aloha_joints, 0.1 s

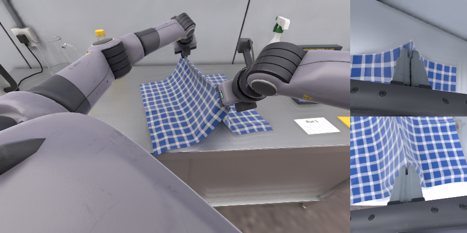R joints 110 -7 -102 81 -102 51 43, 477 180 155, 49 45 -75, 79 -60 15, 3. L joints 88 40 -79 45 -130 64 65, 693 515 142, 56 43 -71, 75 -62 21, 6. Torso joints 384. Head 42 43. Camera 120 56 413, 54 49 -68, 67 -74 0
[1.542, 0.701, -1.371, 0.787, -2.264, 1.116, 1.140, 0.07, 1.913, -0.127, -1.786, 1.412, -1.786, 0.889, 0.754, 0.03, 0.384, 0.734, 0.750]

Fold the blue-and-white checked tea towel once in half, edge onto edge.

[1.571, 0.726, -1.345, 0.800, -2.303, 1.038, 1.199, 0.00, 1.943, -0.099, -1.775, 1.371, -1.834, 0.842, 0.672, 0.06, 0.384, 0.735, 0.748]
